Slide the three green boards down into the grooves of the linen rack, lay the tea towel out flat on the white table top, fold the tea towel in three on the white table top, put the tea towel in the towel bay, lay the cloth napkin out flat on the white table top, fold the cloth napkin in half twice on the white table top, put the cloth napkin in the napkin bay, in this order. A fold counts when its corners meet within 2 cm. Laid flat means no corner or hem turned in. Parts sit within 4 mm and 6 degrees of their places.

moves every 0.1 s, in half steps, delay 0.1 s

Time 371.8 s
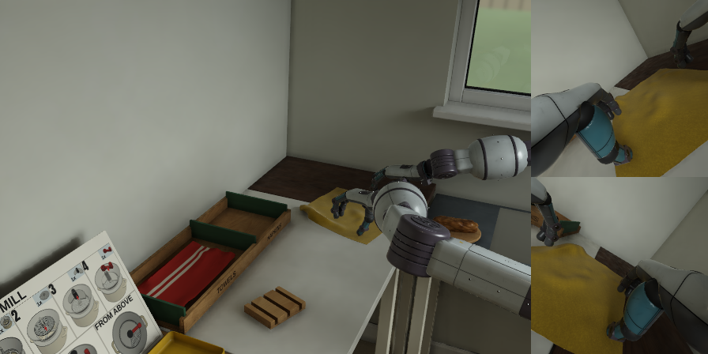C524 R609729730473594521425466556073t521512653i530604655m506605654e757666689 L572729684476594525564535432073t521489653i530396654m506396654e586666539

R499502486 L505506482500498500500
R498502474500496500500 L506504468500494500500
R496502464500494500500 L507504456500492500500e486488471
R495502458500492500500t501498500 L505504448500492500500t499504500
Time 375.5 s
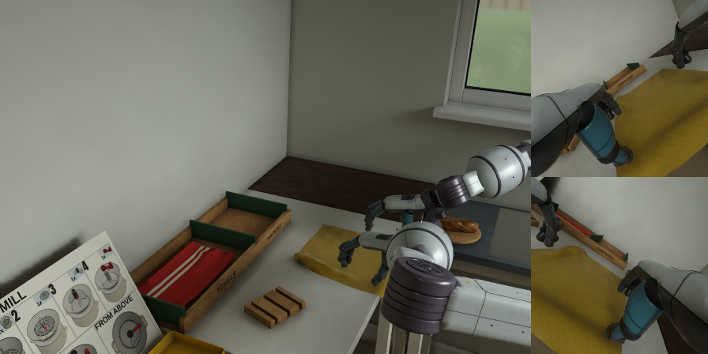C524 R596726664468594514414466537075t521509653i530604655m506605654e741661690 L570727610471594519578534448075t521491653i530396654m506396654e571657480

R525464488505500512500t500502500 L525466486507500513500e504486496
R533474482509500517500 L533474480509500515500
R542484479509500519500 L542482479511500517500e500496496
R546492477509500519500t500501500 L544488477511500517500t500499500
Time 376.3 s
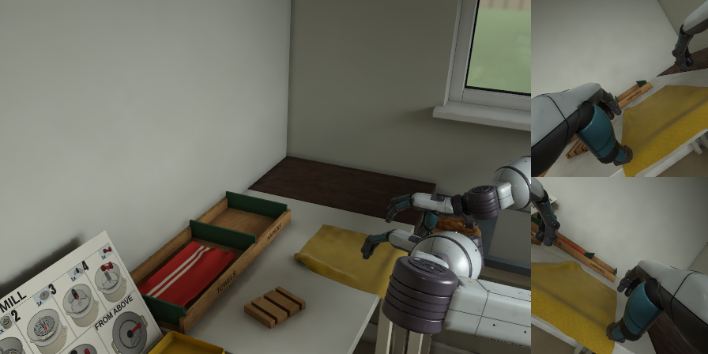C524 R609718657448582523424443533073t521511653i530604655m506605654e758670689 L584719603453582531569557455073t521489653i530396654m506396654e571656479

R541524481509498519500 L539524481511500517500
R537528482509498519500 L535528482511500517500
R527536488507500515500 L525536486509498515500e496534536
R515544493503500510500e504520498 L515544491505500510500
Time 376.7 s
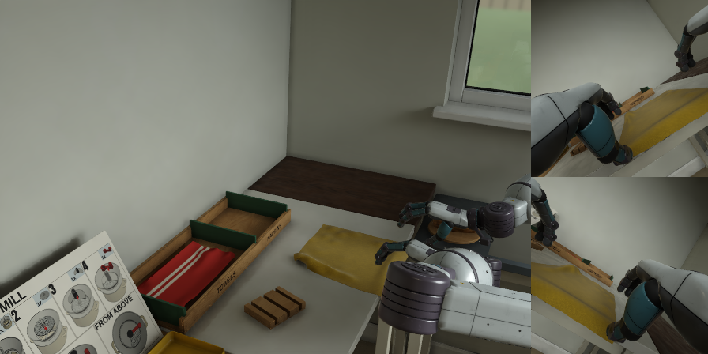C524 R617722654438574527432432529073t521511653i530604655m506605654e767677688 L591723600444573538561568460073t521489653i530396654m506396654e570661484

R506552496502500506500 L506552496502500506500
R502550498 L500550500
R502546500 L500546498
R500530502 L500530500
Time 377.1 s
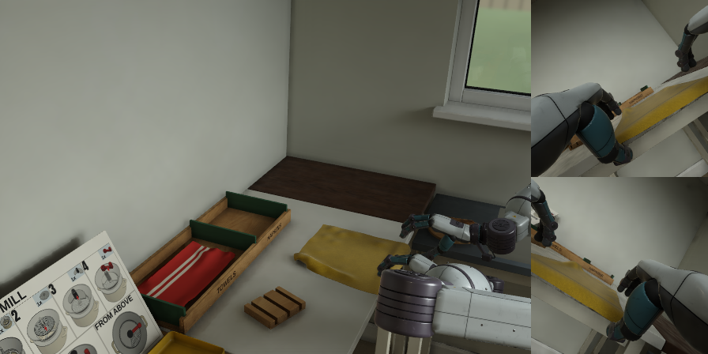C524 R618733653435571528435429528073t521511653i530604655m506605654e766681688 L592733599441570539559571461073t521489653i530396654m506396654e570669489

R500514500 L500516500e501506508
R500506498
hold
hold
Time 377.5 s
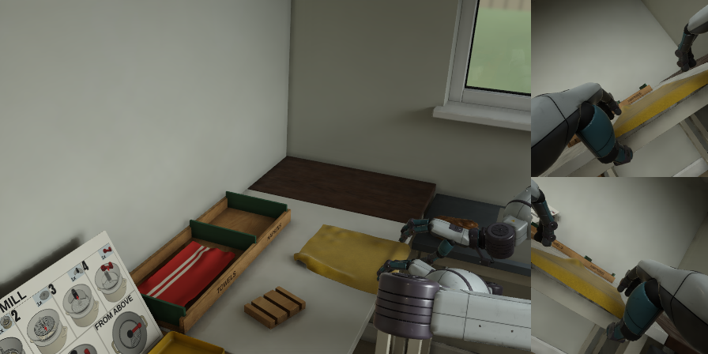C524 R619735653435571528435429528073t521511653i530604655m506605654e765681689 L592735599441570539559571461073t521489653i530396654m506396654e570670490

hold
hold
hold
R500500502
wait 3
R494508504t500497500i500503500m500503500 L494506504t500503500i500497500m500497500
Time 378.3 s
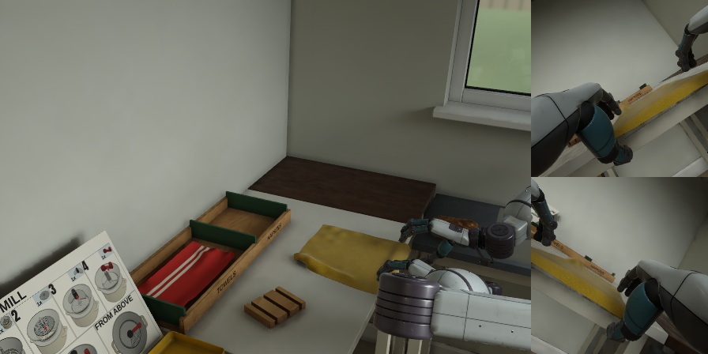C524 R618735653435571528435429528073t521511653i530604655m506605654e766681689 L592735599441571539559571461073t521489653i530396654m506396654e570670490

R485516507 L483512509
R475522512 L473514514m500497500
R469522514 L467512518e500502496
R465514516 L463508518
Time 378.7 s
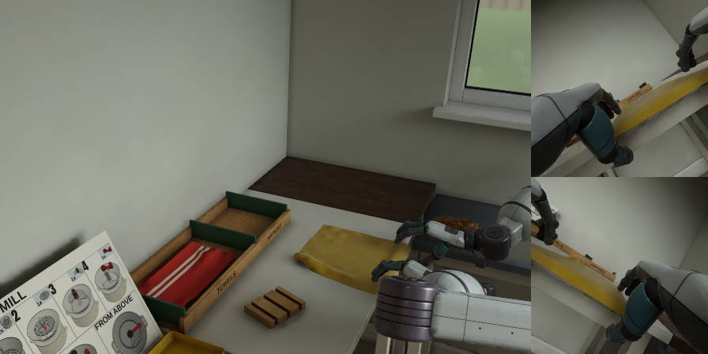C524 R614739655435571528435429528078t521509653i530607655m506608654e760681690 L587738601441571539559571461079t521492653i530393654m506392654e569671489

R463506518 L463504518e501494492
R467502516 L469502514
R475498512 L479500511
R487494507 L490496505
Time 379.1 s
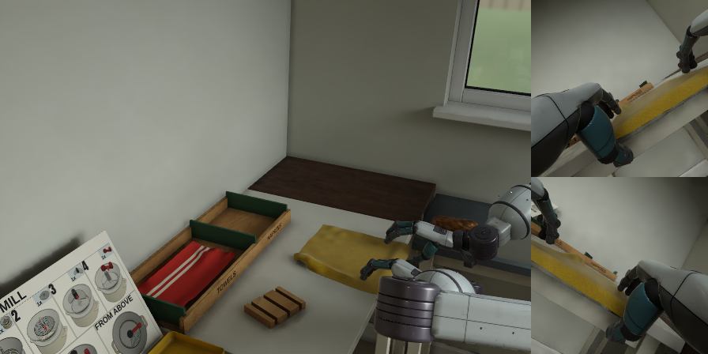C524 R608740658435571528435430528078t521509653i530607655m506608654e755680690 L582738604441571539559571461079t521492653i530393654m506392654e569670488

R498486502 L496488502
R502478500 L500480500e500484494
R502472500 L500474498
R500472500 L500472500
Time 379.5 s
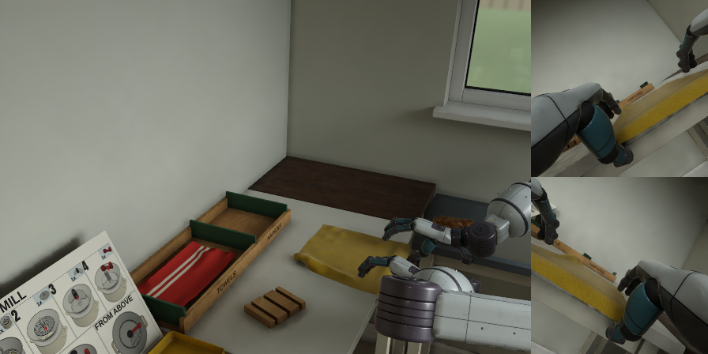C524 R607736659435571528435429528078t521509653i530607655m506608654e755679690 L581735604441570539559571461079t521492653i530393654m506392654e569668486

R500472500 L500476500
R500472498 L500476500e502482496
R502472498 L500474500
R502472500 L500474500
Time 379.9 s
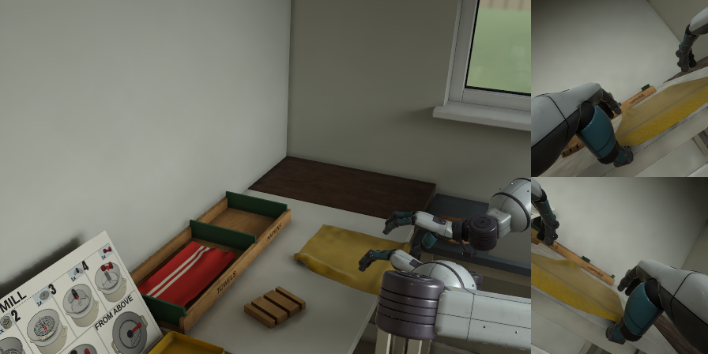C524 R607730659435571528435429528078t521509653i530607655m506608654e757677690 L581730604441571539559571461079t521492653i530393654m506392654e570665485

R502472500 L500478500
R502478498 L500482500e504486500
R502484498 L502486500
hold
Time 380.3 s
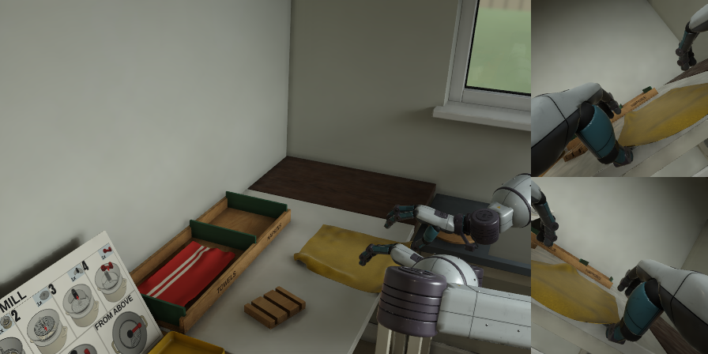C524 R608725658435571528435429528079t521509653i530607655m506608654e758676690 L581726604441570539559571461079t521492653i530393654m506392654e570662484

hold
hold
R502504500t500503500i500499500m500498500 L502502500t500498500i500502500m500502500
R506506498t500506500i500495500m500495500 L504504496t500495500i500506500m500505500
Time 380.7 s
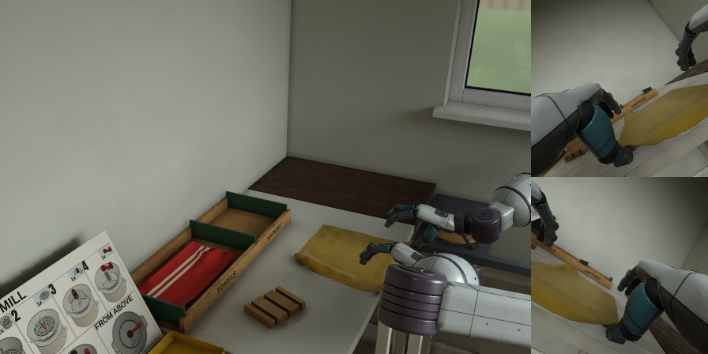C524 R608726658435571528435429528078t521509653i530607655m506607654e758676690 L581726604441571539559571461078t521491653i530393654m506392654e570662484

R508506497t500506500 L506506496t500495500
R506504498t500505500i500495500m500495500 L504506496t500495500i500505500m500505500
R504504498t500504500i500495500m500495500 L504506498t500496500i500505500m500505500
R502506498t500504500i500495500m500495500 L502506498t500496500i500505500m500505500
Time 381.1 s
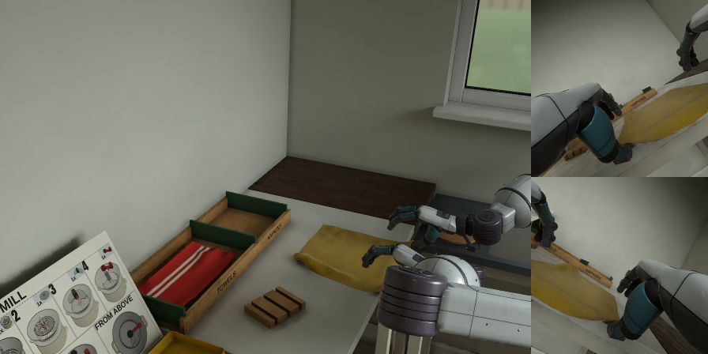C524 R609726658435571528435429528066t521515653i530601655m506602654e759676690 L582727604441571539559571461067t521486653i530399654m506398654e570663484

R504506498t500504500i500495500m500495500e506510500 L502504498t500496500i500505500m500505500
R504504498t500504500i500495500m500495500 L502504496t500496500i500505500m500505500e500500500
R504504498t500504500i500495500m500495500 L504504496t500496500i500505500m500505500
R504500498t500504500i500495500m500495500 L504500498t500496500i500505500m500505500
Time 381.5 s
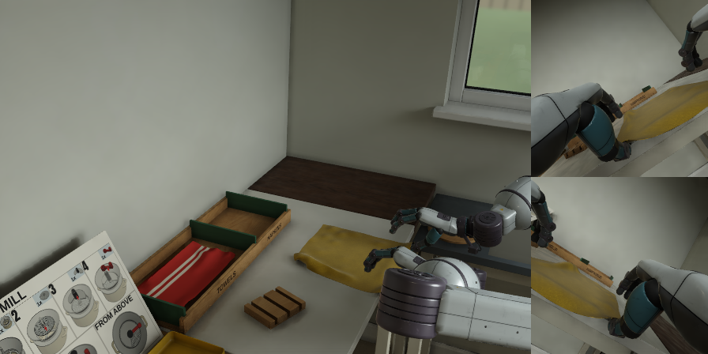C524 R610727658435571528435429528055t522520653i530595655m506595654e760677690 L582728603441571539559571461056t521481653i530406654m506405654e570664484

R506508498t500504500i500495500m500495500 L504508496t500496500i500505500m500505500
R504504498t500504500i500495500m500495500 L504506498t500496500i500504500m500505500
R504504498t500504500i500495500m500495500 L504506498t500496500i500505500m500505500
R504504498t500504500i500495500m500495500 L504506498t500496500i500504500m500505500
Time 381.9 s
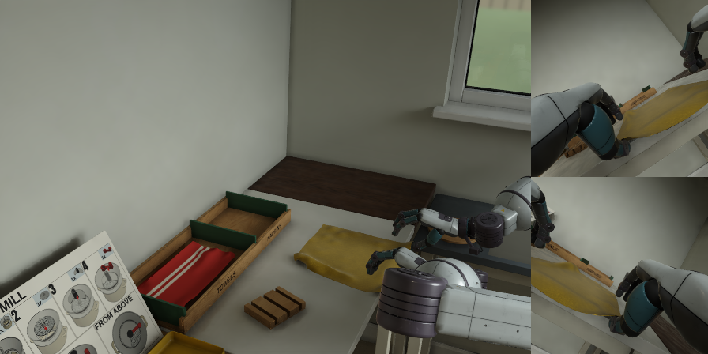C524 R611728657435571528435429528044t522525653i530588655m506589654e760677689 L583729603441571539559571461045t522477653i529412654m506411654e570664485

R504504498t500504500i500494500m500495500 L502504496t500495500i500504500m500505500
R502504498t500504500i500494500m500495500 L504504496t500495500i500504500m500505500
R502504498t500504500i500494500m500495500 L504504496t500495500i500504500m500505500
R504506496t500504500i500494500m500495500 L504506498t500495500i500505500m500505500
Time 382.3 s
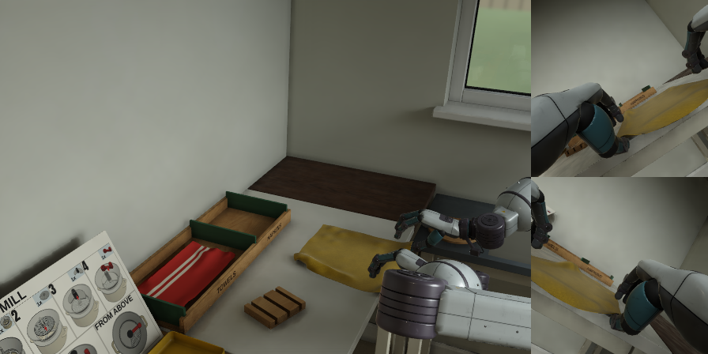C524 R611729657435571528435429528031t522530653i530580655m506581654e761678689 L584730602441571539559571461032t522470653i529418654m506418655e570665485

Rt499504500i500494500m500495500 L502506498t500495500i500505500m500505500
R504504498t499504500i500494500m500495500 L504506498t500495500i500505500m500505500
R504504498t500505500i500494500m500495500 L504504496t500495500i500505500m500505500e500498502
R506506498t500505500i500494500m500495500 L504504496t500495500i500505500m500505500
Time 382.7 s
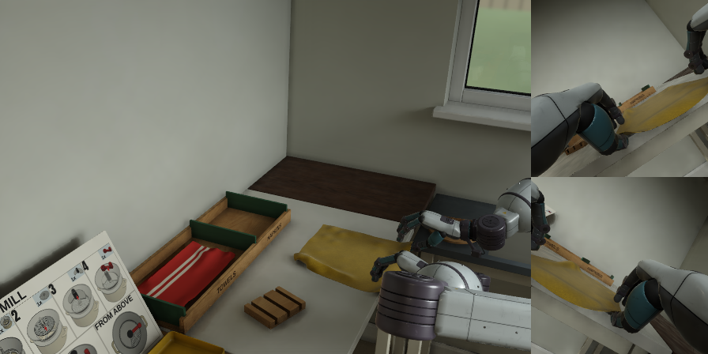C524 R612730656435571528435429528019t521535653i530573655m506575655e761678689 L585731601441571539559571461019t522464653i529424655m506425655e570666485

R504506498t500505500i500494500m500495500 L504504498t499495500i500505500m500505500
R504504498t500505500i500494500m500495500 L504504498t499495500i500505500m500505500
R502504498t500505500i500493500m500495500 Lt500495500i500505500m500505500
Rt500505500i500493499m500495500 L500502498t500494500i500505500m500505500
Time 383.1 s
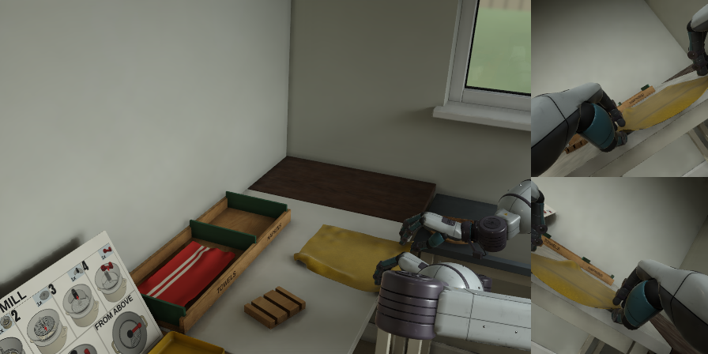C524 R613731656435571528435429528006t522541653i530565655m506569655e762679689 L586732601441571539559571461007t521458653i529431655m506431655e570667486

R502502500t500505500m500495500 Lt500494500i500506500m500506500
Rt500505500m500495500 Lt500494500i500506500m500506500
Rt500506500m500495500 Lt500494500i500506499m500505500
Rt500507499 Lt500492499
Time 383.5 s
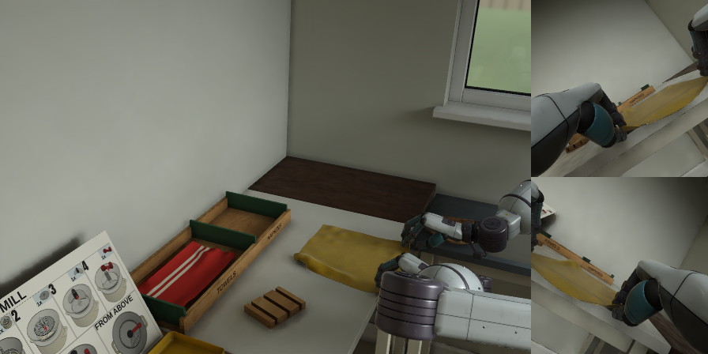C524 R613731656435571528435429528000t521544654i530563655m506563655e762679689 L586732601441571539559571461000t521455655i530435656m506437656e570667486

Rt500507498i500495498m500498498 Lt500492498i500507498m500504498
Rt501513496i499491497m500496497 Lt501486496i500510497m501506497
Rt501518494i499488495m500494497 Lt501481494i499514495m501508496
Lt502480493
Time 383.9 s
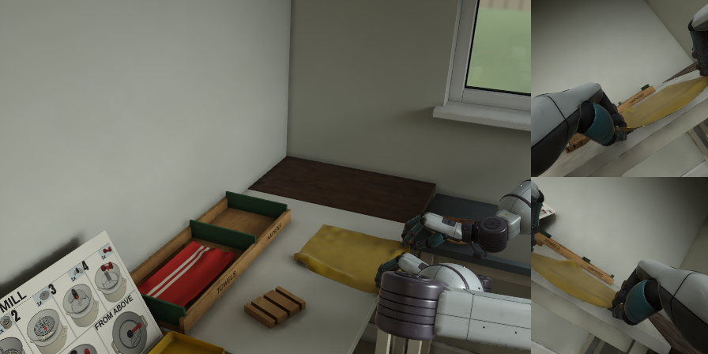C524 R613731656435571528435429528000t521545654i530563655m506562654e762679689 L586732601441571539559571461000t521455655i530436655m506437656e570667486

hold
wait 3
R494488502 L496490502
R488476505500500498500 L490476505e503482492
R479458511e496488502 L479456509498500498500
